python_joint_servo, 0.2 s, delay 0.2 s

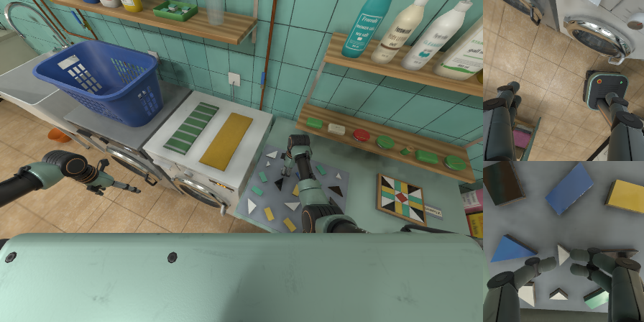R joints 18 -1 70 -1 -88 -164, 511 -231 33, -1 0 -100, -96 27 1, 17, tips 0 -18 130, 12 17 131, -12 16 131. L joints -30 80 103 73 -63 104, 346 512 156, 0 0 -100, 0 -100 0, 126, tips 0 75 145, 12 -74 147, -12 -74 147. Torso joints 856. Base. Camera 120 3 801, 50 0 -87, 0 -100 0
right.servo_j([0.312, -0.012, 1.221, -0.012, -1.538, -2.862])
right.gripper.move(0.017)
right.move_thumb(0.000, -0.018, 0.130)
right.move_index(0.012, 0.017, 0.131)
right.move_middle(-0.012, 0.016, 0.131)
left.servo_j([-0.518, 1.392, 1.800, 1.273, -1.107, 1.823])
left.gripper.move(0.126)
left.move_thumb(0.000, 0.075, 0.145)
left.move_index(0.012, -0.074, 0.147)
left.move_middle(-0.012, -0.074, 0.147)
torso.move(0.856)
base.move(0.000, 0.000, 0.000)

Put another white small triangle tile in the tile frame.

right.servo_j([0.317, -0.020, 1.198, -0.021, -1.516, -2.866])
right.gripper.move(0.018)
right.move_middle(-0.012, 0.017, 0.131)
left.servo_j([-0.516, 1.389, 1.799, 1.272, -1.109, 1.821])
